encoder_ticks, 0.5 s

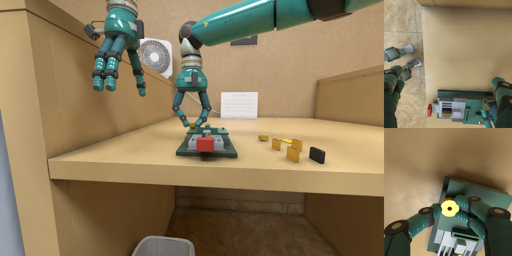R joints 124 55 -89 72 -74 87 -40, 616 -172 915, 0 0 -100, -13 -99 0, 17, tips 0 -17 145, 12 18 147, -12 17 146. L joints 149 34 -112 67 -47 81 27, 561 -4 1001, 0 0 -100, 90 -43 0, 126, tips 0 75 145, 12 -74 147, -12 -74 147. Torso joints 379. Head -18 8. Camera 182 -29 962, 94 -31 -14, -31 -95 0
3461,2672,1030,2870,1206,3036,1598,17,0,-17,145,12,18,147,-12,17,146,3748,2437,778,2807,1513,2975,2351,126,0,75,145,12,-74,147,-12,-74,147,379,1840,2140

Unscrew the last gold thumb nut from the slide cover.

3434,2674,1077,2874,1179,3058,930,3,0,-4,139,12,6,143,-12,8,143,3744,2436,777,2808,1513,2972,2351,126,0,75,145,12,-74,147,-12,-74,147,380,1840,2140
